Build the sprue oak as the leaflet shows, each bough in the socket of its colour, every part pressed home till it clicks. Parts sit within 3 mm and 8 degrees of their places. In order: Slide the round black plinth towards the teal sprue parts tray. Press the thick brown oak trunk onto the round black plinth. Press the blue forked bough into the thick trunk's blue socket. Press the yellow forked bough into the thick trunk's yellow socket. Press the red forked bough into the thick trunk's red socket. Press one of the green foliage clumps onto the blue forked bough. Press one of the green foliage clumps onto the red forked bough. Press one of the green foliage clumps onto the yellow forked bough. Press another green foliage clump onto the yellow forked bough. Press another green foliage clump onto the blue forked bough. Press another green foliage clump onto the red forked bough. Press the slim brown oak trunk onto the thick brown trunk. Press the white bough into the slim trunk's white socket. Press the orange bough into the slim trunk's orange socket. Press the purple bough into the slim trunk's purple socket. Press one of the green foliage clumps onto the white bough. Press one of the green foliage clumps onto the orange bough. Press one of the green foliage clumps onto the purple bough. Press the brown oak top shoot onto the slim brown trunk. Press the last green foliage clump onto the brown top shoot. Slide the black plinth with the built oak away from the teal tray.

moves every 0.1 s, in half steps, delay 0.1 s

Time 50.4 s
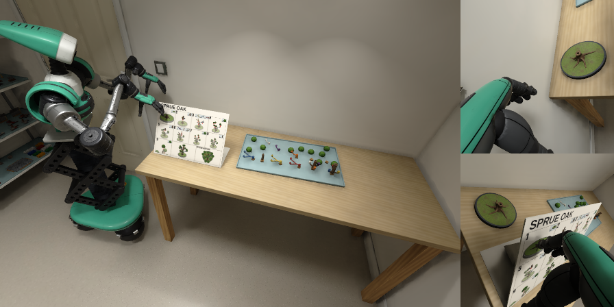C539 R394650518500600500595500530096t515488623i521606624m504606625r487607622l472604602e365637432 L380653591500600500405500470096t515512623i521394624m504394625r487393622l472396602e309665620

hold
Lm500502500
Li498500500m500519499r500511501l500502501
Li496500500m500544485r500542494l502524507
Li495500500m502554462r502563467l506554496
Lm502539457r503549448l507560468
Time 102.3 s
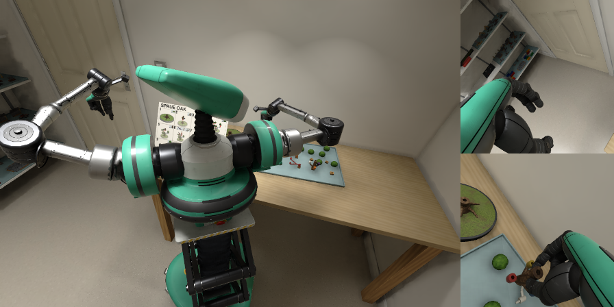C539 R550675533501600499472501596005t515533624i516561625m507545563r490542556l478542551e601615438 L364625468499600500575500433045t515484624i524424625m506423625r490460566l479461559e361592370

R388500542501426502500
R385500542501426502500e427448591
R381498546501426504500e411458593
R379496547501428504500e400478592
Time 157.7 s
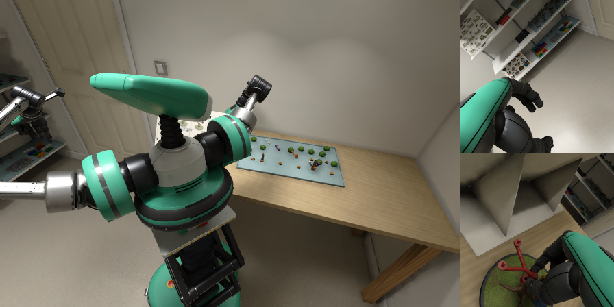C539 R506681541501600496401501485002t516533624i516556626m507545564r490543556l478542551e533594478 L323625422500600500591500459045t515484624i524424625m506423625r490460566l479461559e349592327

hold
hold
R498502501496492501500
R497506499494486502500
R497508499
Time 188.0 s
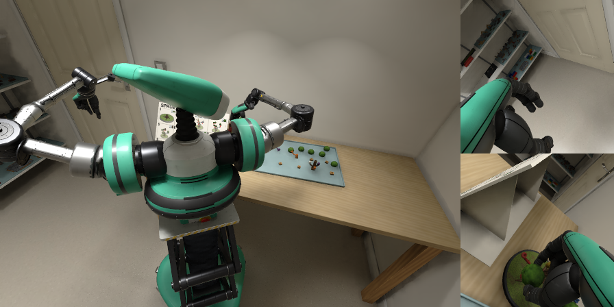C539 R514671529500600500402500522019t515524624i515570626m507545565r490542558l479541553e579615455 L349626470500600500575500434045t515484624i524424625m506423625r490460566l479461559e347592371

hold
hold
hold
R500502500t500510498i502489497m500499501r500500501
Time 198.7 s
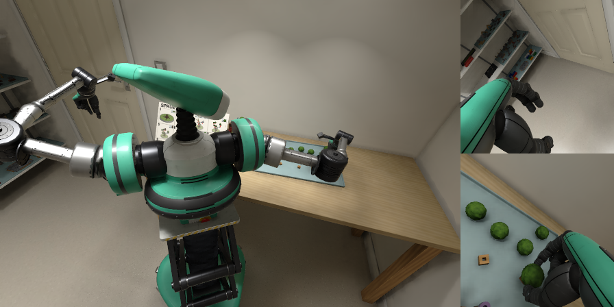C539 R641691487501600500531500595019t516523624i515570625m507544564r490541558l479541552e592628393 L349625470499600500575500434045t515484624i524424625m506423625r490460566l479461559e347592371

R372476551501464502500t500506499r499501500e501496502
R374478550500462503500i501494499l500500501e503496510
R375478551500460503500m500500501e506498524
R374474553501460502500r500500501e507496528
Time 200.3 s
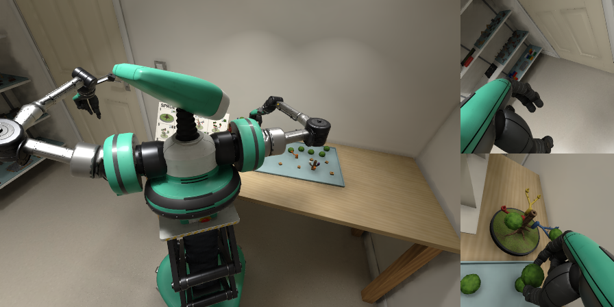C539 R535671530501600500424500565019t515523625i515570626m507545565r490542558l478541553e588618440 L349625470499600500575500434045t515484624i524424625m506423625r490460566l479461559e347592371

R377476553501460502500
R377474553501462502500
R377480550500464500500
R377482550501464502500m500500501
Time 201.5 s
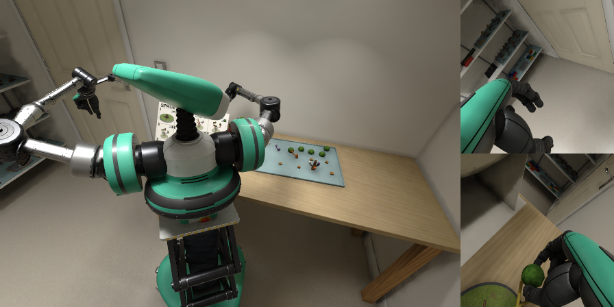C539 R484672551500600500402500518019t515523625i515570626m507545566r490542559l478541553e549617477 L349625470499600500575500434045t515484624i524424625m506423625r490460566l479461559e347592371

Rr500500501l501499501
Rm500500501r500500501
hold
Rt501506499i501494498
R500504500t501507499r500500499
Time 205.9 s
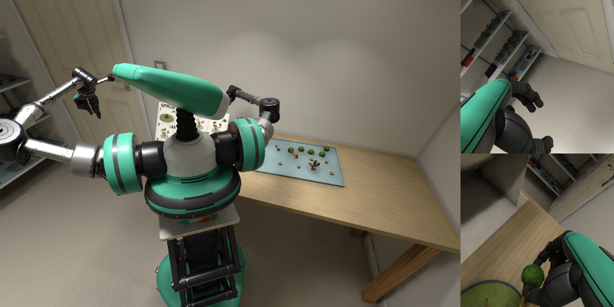C539 R484677551501600500402501518020t516521625i515569625m507544564r490543556l478541551e548619477 L349625470500600500575500434045t515484624i524424625m506423625r490460566l479461559e347592371

R499500498t500499500i500501500m500499501r500500501
Rt500499500i500502500
R500496500t500499500i500502500
R500482500t500498500i500503500
R504464499t500495500i500506500m500500502r500499501l501500501
R525450490500506500500t500493500i500508500m500499505r500499502l501499503
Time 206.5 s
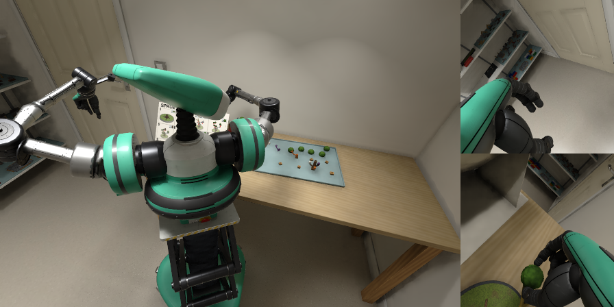C539 R484674551501600500402501518024t515519625i515572625m507544565r490543557l478541551e549617477 L349626470500600500575500434045t515484624i524424625m506423625r490460566l479461559e347592371

R554446481500512500500i500507500m500500506r500497504l500499503e558472470
R588464470500516500500m500500506r500497504l500499506e581476455
R612486461498520501500t500499500m499500504r500498503
R622508455498522501500m499500503r500500502
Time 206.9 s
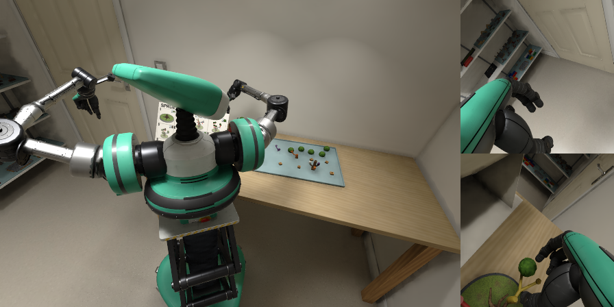C539 R497666546501600501404501526033t515513625i515580625m507544572r490539562l478539557e564613468 L349626470500600500575500434045t515484624i524424625m506423625r490460566l479461559e347592371

R622516455498524501500r500500502l500500502
R621522457498524501500m500500501
R621524457500524500500r500500502
R621526457499524498500r500501501
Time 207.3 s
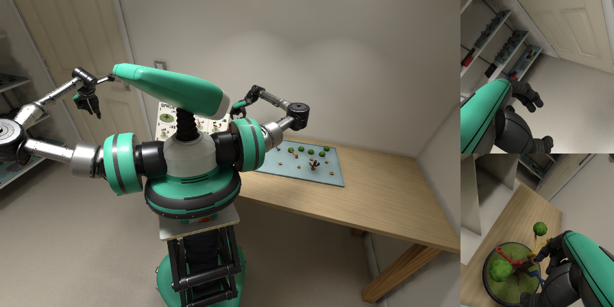C539 R519669539500600500409500541034t515513625i515580625m506544574r490539564l478539559e577615456 L349625470500600500575500434045t515484624i524424625m506423625r490460566l479461559e347592371

R622524455499526498500r500501501
R622524455497526500500
R621524457498526501500
R622524458500526500500
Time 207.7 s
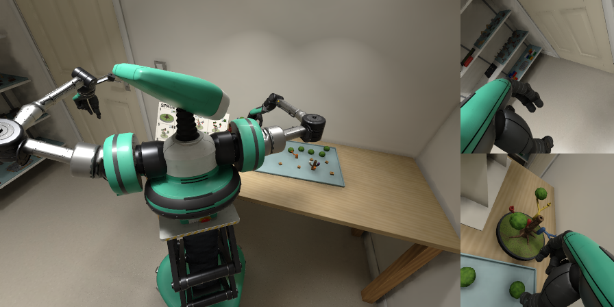C539 R547674528500600500419500558034t515513625i515580625m506543574r490540566l478539560e590619434 L349625470500600500575500434045t515484624i524424625m506423625r490460566l479461559e347592371

R623524460500526500500
R622524458499524498500e515514435 Le500500500
R622526458499524498500e510516441
R620530459500522500500
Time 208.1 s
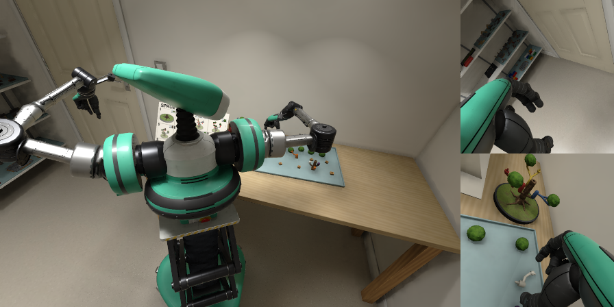C539 R572680520500600500431500572034t515513625i515580625m506543574r490540566l478539560e593622421 L349625470500600500575500434045t515484624i524424625m506423625r490460566l479461559e347592371

R616538460500522500500
R595542466500518500500
R572546475500516500500
R543546484499510498500
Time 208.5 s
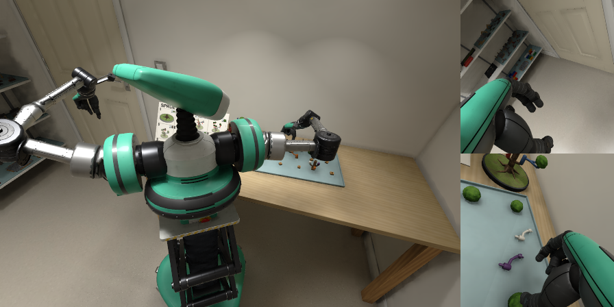C539 R594687513499600500442499581034t515513625i515580625m506543574r490540566l478539560e594623415 L349625470500600500575500434045t515484624i524424625m506423625r490460566l479461559e347592371

R521542491499506498500e500508500
R506524498
hold
hold
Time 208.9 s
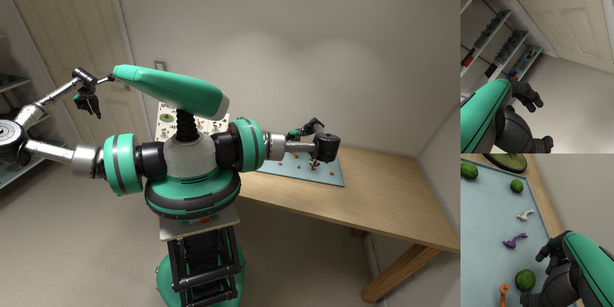C539 R598695511500600500445500584034t515513625i515580625m506543574r490540566l478539560e594624415 L349626470500600500575500434045t515484624i524424625m506423625r490460566l479461559e347593372

hold
R503514500
R506528501500502500500
R506532501
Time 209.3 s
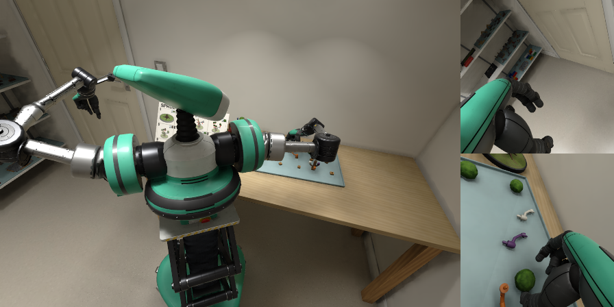C539 R598695511500600500445500584034t515513625i515580625m506543574r490540566l478539560e594624415 L349625470500600500575500434045t515484624i524424625m506423625r490460566l479461559e347593372

R503528500
R503522500
R500516500
hold
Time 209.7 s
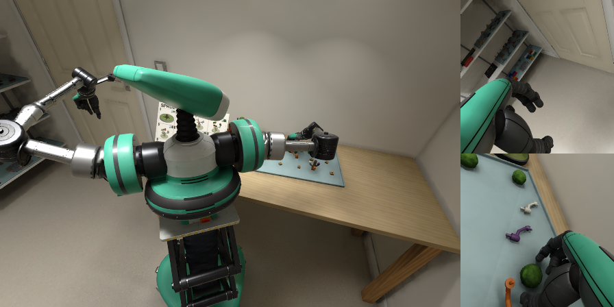C539 R599701511500600500446500584034t515513625i515580625m506543574r490540566l478539560e594624418 L349625470500600500575500434045t515484624i524424625m506423625r490460566l479461559e347593372

R500502500
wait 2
Rt500503500i500497500
Rt500505500i500495500
hold
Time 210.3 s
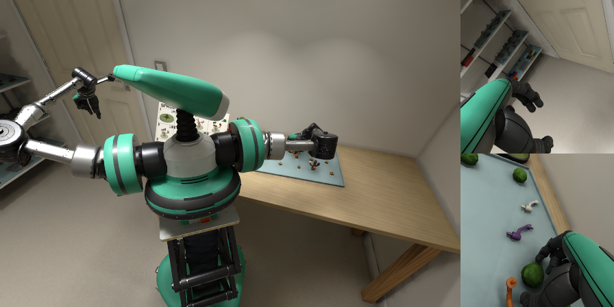C539 R599702511500600500446500584031t515514625i515579625m506543574r490540566l478539560e594624418 L349625470500600500575500434045t515484624i524424625m506423625r490460566l479461559e347593372

Rt500504500i500496500
Rt500504500i500496500
Rt500504500i500496500
Rt500505500i500496500
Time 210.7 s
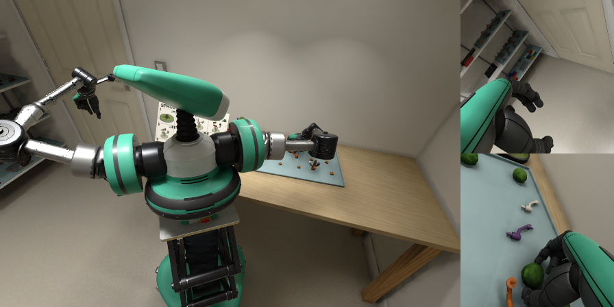C539 R599702511500600500446500584024t515520625i515573625m506543574r490540566l478539560e594624418 L349625470500600500575500434045t515484624i524424625m506423625r490460566l479461559e347593372

Rt500505500i500496500
Rt500505500i500496500
Rt500501500i500499500
Rt500506499i500494499m500500499l501500499
Rt500512497i501489497m500500497r500500497l501500497
Rt501514496i502486496m500500497
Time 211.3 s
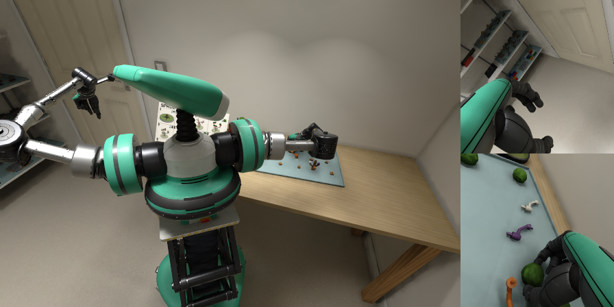C539 R599702511500600500446500584018t515524625i515570625m506543573r490540565l479539559e594624418 L349625470500600500575500434045t515484624i524424625m506423625r490460566l479461559e347593372

Rm500500497r500500497l501500497
Rt501515497i501486497m500500497r500500497l500500498
Ri501486497m500500497l500500498
Rm500500497r500500497l500500498
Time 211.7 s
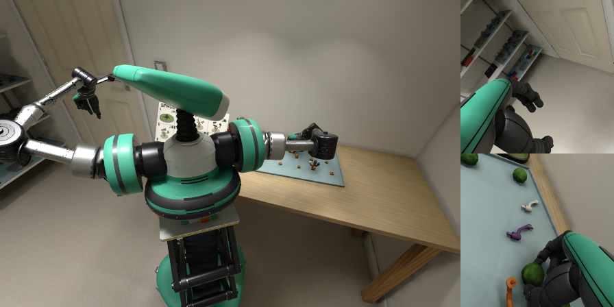C539 R599702511500600500446500584016t515525624i515569625m506543569r491540561l479539555e594624418 L349625470500600500575500434045t515484624i524424625m506423625r490460566l479461559e347593372

R500496500t501513497i502487497m500500497l500501498
R500480500t501511498i501489498m500500497r499501497l500501498
R497462502t501509498i501490498m500500497l500501498
R473446521501498502500t501508498i501491498m500501498l500501498
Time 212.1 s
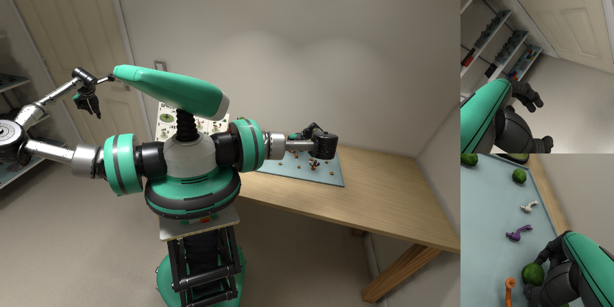C539 R599700511500600500446500584017t515525625i515570625m506543565r490540558l479540553e594624417 L349625470500600500575500434045t515484624i524424625m506423625r490460566l479461559e347593372

R448440543500496500500i501492498r500501499
R420446567500494500500t500508498r500502499
R406454581500492500500t500507499i501493499r500502500
R401458587500492500500i501494499m500500501l500500501
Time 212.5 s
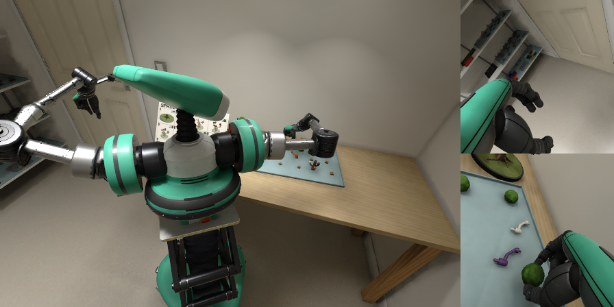C539 R587689521500600500443500582018t515524624i515570625m506544564r490542556l478541551e593621424 L349625470499600500575500434045t515484624i524424625m506423625r490460566l479461559e347593372

R401456587500492500500r500500501
R396456581500492500500m500500501e473484579
R392458576500492500500m500500501r500500501e469482577
R388456567502492499500e467478574
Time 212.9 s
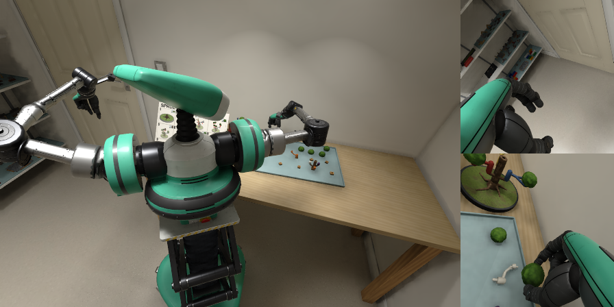C539 R566680539500600500439500579018t515524625i515570625m506544565r490542558l478541552e587619441 L349625470499600500575500434045t515484624i524424625m506423625r490460566l479461559e347592371

R384458560502492499500
R381452555503492500500
R377454547501492502500
R374456537500492500500
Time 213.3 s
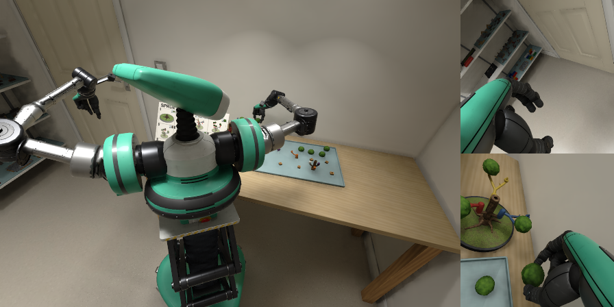C539 R542671551500600500434500575018t515524625i515570625m506544565r490542558l478541552e578615455 L349626470499600500575500434045t515484624i524424625m506423625r490460566l479461559e347592371

R371458530500492500500
R369460524500492500500e444472551
R369464521503492500500
R368476519503492500500
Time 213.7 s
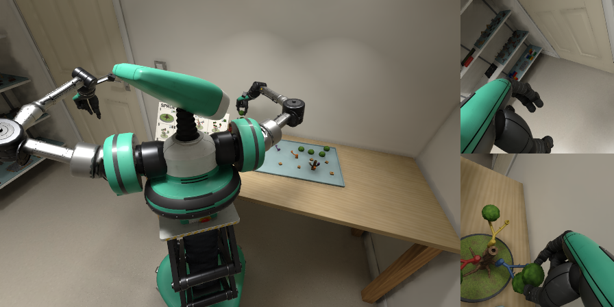C539 R519664556500600499430500572018t515524625i515570625m506544565r490542558l478541552e570611464 L349625470499600500575500434045t515484624i524424625m506423625r490460566l479461559e347592371

R371496517500492500500
R394526514500494500500
R425550511501496502500
R462558507501498502500
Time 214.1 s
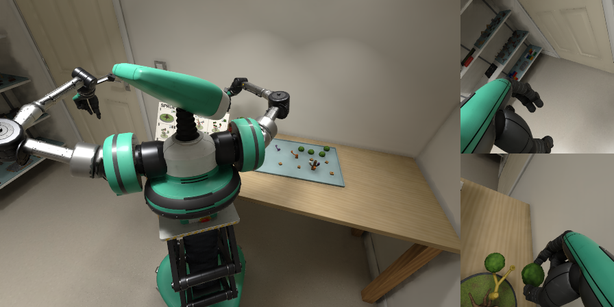C539 R493663560500600500426500568018t515524625i515570625m506544565r490542558l478541552e556609473 L349626470499600500575500434045t515484624i524424625m506423625r490460566l479461559e347592371

R486548501501498502500
R500528500
hold
Rt501506499m500500501l501499501
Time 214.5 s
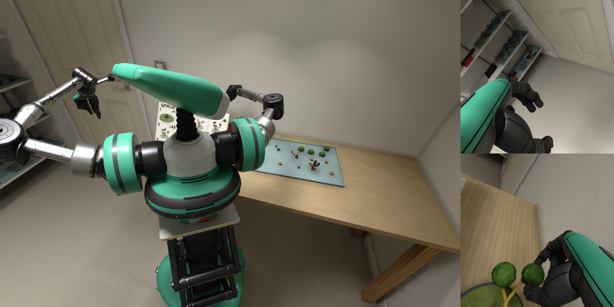C539 R488673561500600500426500567018t515524625i515570625m506544565r490542558l478541552e552613476 L349625470499600500575500434045t515484624i524424625m506423625r490460566l479461559e347592371

hold
Rt501508498i501492498r500499501
R503502500499500498500t501513497i501488497
R503506500t501515496i502486497m500500498r500500499l500501499
R502510499i502486497r500501498
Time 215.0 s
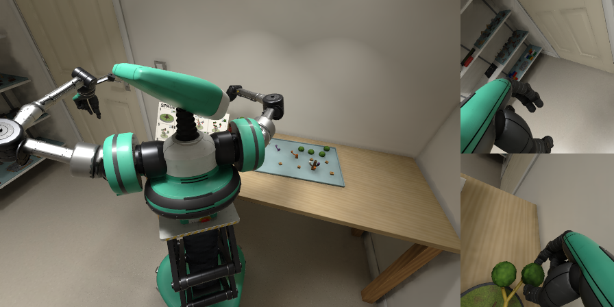C539 R488673561500600500426500567017t515524624i515569625m506544566r490542559l479540553e552613476 L349625470500600500575500434045t515484624i524424625m506423625r490460566l479461559e347592371

R502512499m500501498l500501498
R502512499r500501498
R500510500
R500508500
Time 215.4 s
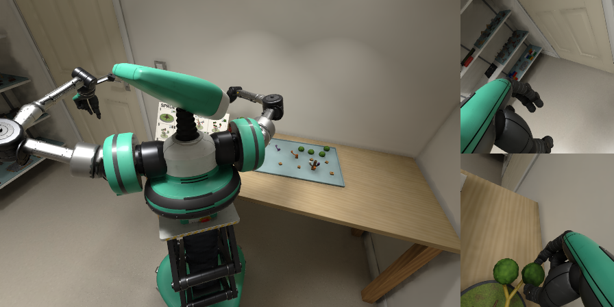C539 R489675561500600500426501567017t515525624i515570625m506545564r490543557l478541551e552614476 L349625470500600500575500434045t515484624i524424625m506423625r490460566l479461559e347592371

R500508500
R502510499
R502510499
R502508499
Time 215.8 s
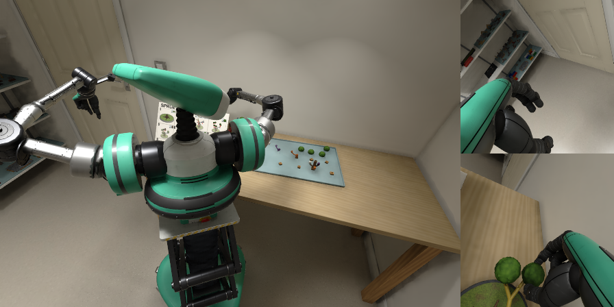C539 R489677561500600500426500567017t515525624i515570625m506545564r490543556l478542551e552615476 L349625470500600500575500434045t515484624i524424625m506423625r490460566l479461559e347592371

hold
hold
R502504499
R502500499
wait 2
R502500499499500498500
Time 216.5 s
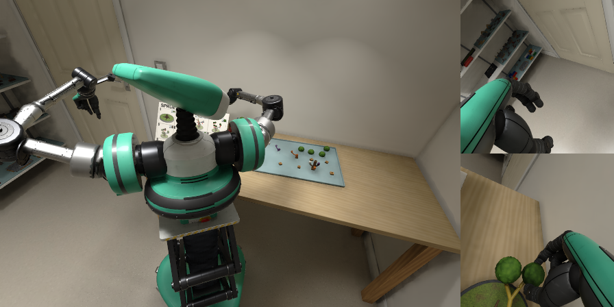C539 R489677561500600500426500567017t515525624i515570625m506545564r490543556l478542551e552615476 L349626470500600500575500434045t515484624i524424625m506423625r490460566l479461559e347592371

hold
hold
hold
R500498500
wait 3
R502498499
R502496499
hold
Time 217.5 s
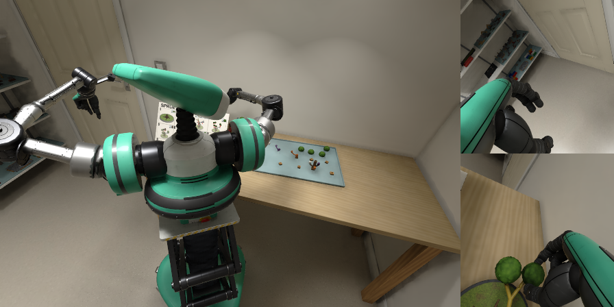C539 R489677561501600499426501567018t515525624i515570626m506545564r490543556l478542551e551615476 L349625470500600500575500434045t515484624i524424625m506423625r490460566l479461559e347592371

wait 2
R500498500t500507499i501492499
R500500500t499500500i500499500
Rt500499500i500501500
R502496499t500499500i500502500
R502480499t500498500i500502500
R505462496500496500500t500498500i500502500
R525446483500476500500t500491500i500508500m500499504r500499502l500500502
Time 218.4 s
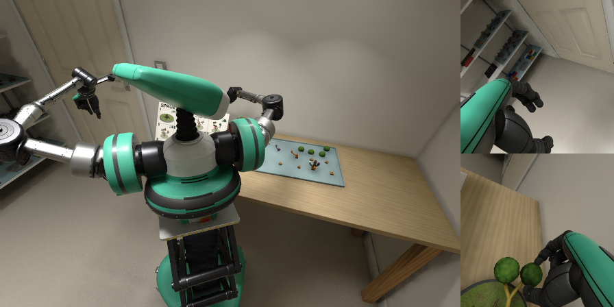C539 R489673560501600499425501566022t515522625i515573626m506545564r490543556l478542551e552613475 L349626470500600500575500434045t515484624i524424625m506423625r490460566l479461559e347592371

R553444467500454500500t500491500i500507500m500498507r500498506l500499503
R579462451498436501500m500499507r500499505l501498506
R591486442498428501500m500500506
R599504438498424501500r500500502l500500503
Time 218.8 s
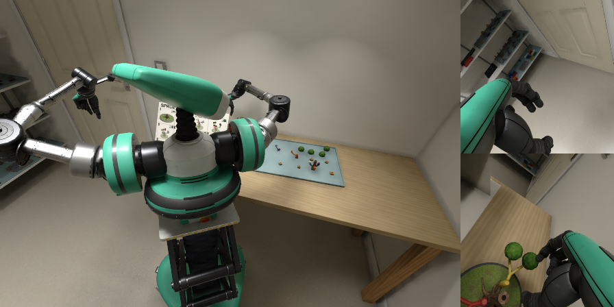C539 R500665553501600500407501538033t515514625i515580626m506544571r490541561l479540556e558613472 L349625470500600500575500434045t515484624i524424625m506423625r490460566l479461559e347592371

R597512439498424501500m500500502r500500502l500500502
R594516442497424500500m500500501l500500502
R591518442497424500500r500500502
R591518444497426500500
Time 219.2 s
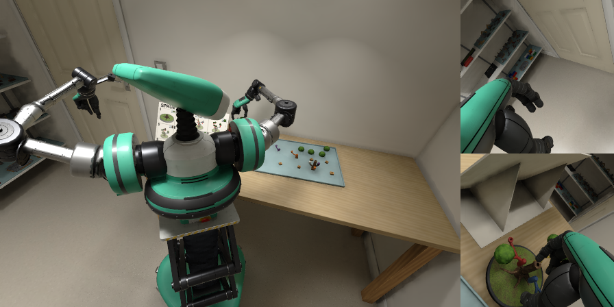C539 R522668540501600501402501479033t515513624i515580626m506544574r490541564l479540559e565617468 L349625470500600500575500434045t515484624i524424625m506423625r490460566l479461559e347592371

R591520447499426498500e502500499
R588518450499424498500r500499501
R586516451499424498500
R587518452497424500500r500499501
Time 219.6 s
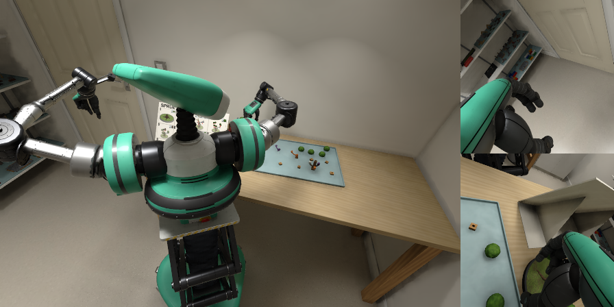C539 R540672529500600502426501433033t515513624i515580626m506544574r490541565l479540559e566618467 L349625470500600500575500434045t515484624i524424625m506423625r490460566l479461559e347592371

R590518456497424500500
R590518460499426498500
R589518461498426497500e516486485
R593516463498424497500e519476482
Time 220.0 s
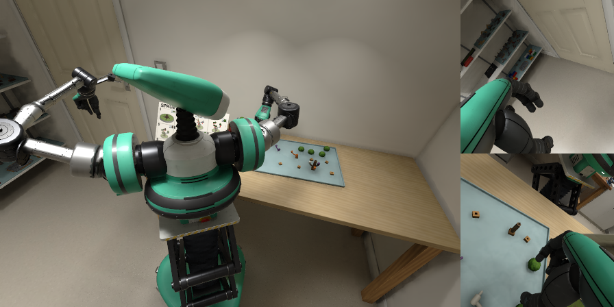C539 R556675522499600502463501407033t515513624i515580626m506544574r490540566l479540559e568618466 L349626470500600500575500434045t515484624i524424625m506423625r490460566l479461559e347592371

R594514465499424498500e526476478
R594516468499424498500
R593518470499424498500
R596518473499426498500
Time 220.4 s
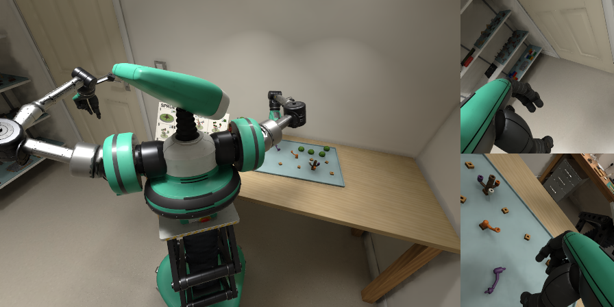C539 R577679515499600501522501402033t515513624i515580626m506544574r490540566l479540559e575614458 L349625470500600500575500434045t515484624i524424625m506423625r490460566l479461559e347592371

R598518477499426498500
R600518478500424497500
R600518478500424497500
R601518480500424497500
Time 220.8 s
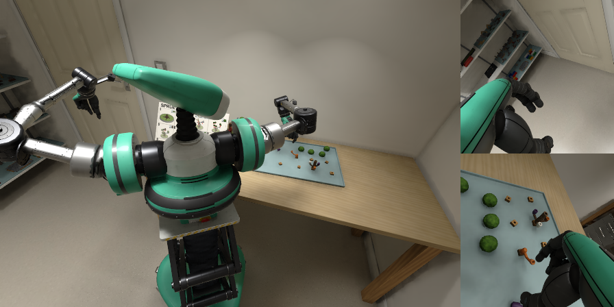C539 R597682510499600500568501427033t515513624i515580626m506544574r490540566l479540559e584617446 L349626470500600500575500434045t515484624i524424625m506423625r490460566l479461559e347592371

R605518482500424497500
R608518482500424497500
R609518484500426497500e526532414
R612518484502426499500e521534413
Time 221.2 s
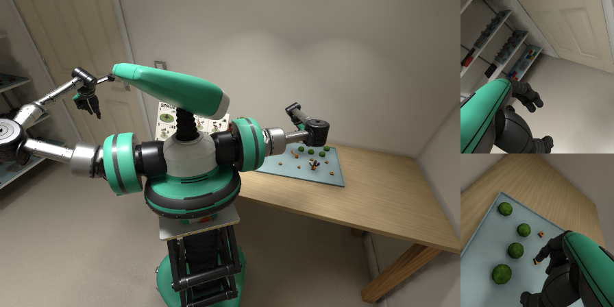C539 R616686507499600499594501465033t515513624i515580626m506544574r490540566l479540559e590620434 L349625470500600500575500434045t515484624i524424625m506423625r490460566l479461559e347592371

R612518484502426499500
R606520483502430499500
R595522485502440496500
R568526490502456496500
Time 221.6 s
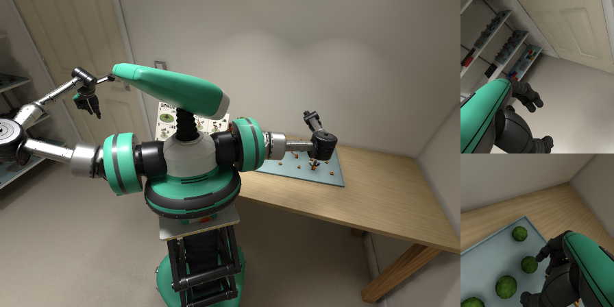C539 R637690504499600499599502514033t515513624i515580626m506544574r490540566l479540559e593626420 L349625470500600500575500434045t515484624i524424625m506423625r490460566l479461559e347592371

R539528495503472498500
R518520496502486499500
hold
hold
